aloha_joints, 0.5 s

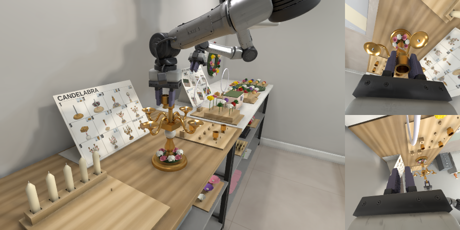R joints -38 23 12 140 52 -79 -49, 222 -255 300, 28 49 -82, -86 50 0, 15. L joints 22 73 -52 112 65 -71 -66, 365 421 283, -1 -2 -100, 98 -22 -1, 30. Torso joints 634. Base. Camera 333 1071 473, 1 -94 -34, -100 -2 2
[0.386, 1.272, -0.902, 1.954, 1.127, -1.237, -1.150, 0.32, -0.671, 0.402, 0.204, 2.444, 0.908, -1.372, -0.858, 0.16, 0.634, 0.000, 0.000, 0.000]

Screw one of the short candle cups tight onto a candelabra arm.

[0.443, 1.115, -0.915, 1.712, 1.096, -1.243, -1.276, 0.24, -0.670, 0.402, 0.203, 2.444, 0.908, -1.372, -0.858, 0.16, 0.634, 0.000, 0.000, 0.000]
